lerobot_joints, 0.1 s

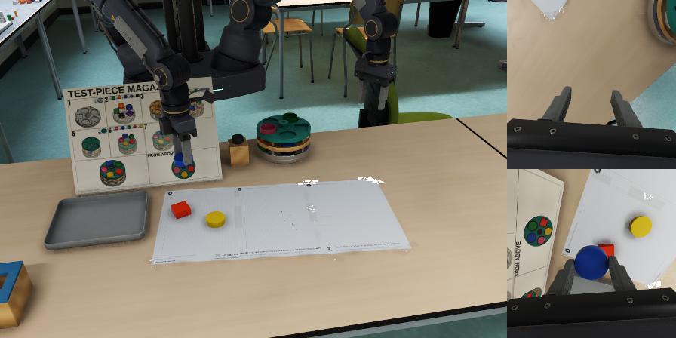R joints -5 55 11 90 -40 48 -66, 507 -84 150, -1 0 -100, 95 31 -1, 48. L joints 41 31 3 95 -25 44 -82, 395 491 177, 0 0 -100, -86 -51 0, 58. Torso joints 580. Base. Camera 1516 -111 722, -83 17 -53, 22 97 -3
{"right_j1.pos": -5.4, "right_j2.pos": 55.1, "right_j3.pos": 11.2, "right_j4.pos": 89.7, "right_j5.pos": -40.0, "right_j6.pos": 48.2, "right_j7.pos": -65.6, "right_grip.pos": 44, "left_j1.pos": 41.0, "left_j2.pos": 31.0, "left_j3.pos": 2.9, "left_j4.pos": 94.5, "left_j5.pos": -24.6, "left_j6.pos": 44.4, "left_j7.pos": -81.8, "left_grip.pos": 52, "t1.pos": 580.5, "forward.pos": 0.0, "left.pos": 0.0, "turn_left.pos": 0.0}

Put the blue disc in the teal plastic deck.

{"right_j1.pos": -7.9, "right_j2.pos": 56.6, "right_j3.pos": 13.3, "right_j4.pos": 88.8, "right_j5.pos": -41.4, "right_j6.pos": 49.8, "right_j7.pos": -70.0, "right_grip.pos": 36, "left_j1.pos": 41.0, "left_j2.pos": 31.0, "left_j3.pos": 2.9, "left_j4.pos": 94.5, "left_j5.pos": -24.5, "left_j6.pos": 44.4, "left_j7.pos": -81.8, "left_grip.pos": 52, "t1.pos": 580.5, "forward.pos": 0.0, "left.pos": 0.0, "turn_left.pos": 0.0}
